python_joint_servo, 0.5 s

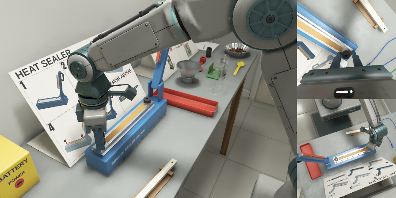R joints -20 24 -11 96 5 60 147, 559 106 99, 0 0 -100, -64 76 0, 34. Torso joints 405. Camera 204 443 544, 43 -71 -55, -85 -52 0
arm.servo_j([-0.351, 0.425, -0.188, 1.683, 0.093, 1.044, 2.573])
arm.gripper.move(0.034)
torso.move(0.405)

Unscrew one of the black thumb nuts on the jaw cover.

arm.servo_j([-0.276, 0.422, -0.089, 1.683, 0.043, 1.040, 2.110])
arm.gripper.move(0.020)
